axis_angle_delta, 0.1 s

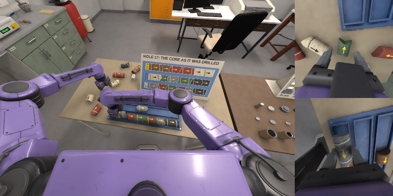R 374 194 69, 0 0 -100, 99 -15 0, 46. L 580 319 61, 0 0 -100, -90 43 0, 72. Base. Head 0 59. Camera 118 1 695, 52 0 -86, 0 -100 0

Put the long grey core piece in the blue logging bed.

right position: 0.0 -0.3 -2.3; rotation: 0.82 -0.34 0.45 0.4; gripper: 3.4
left position: -0.1 -0.1 -2.5; rotation: -0.11 -0.32 0.94 0.5
base: 0.0 0.0 0.0
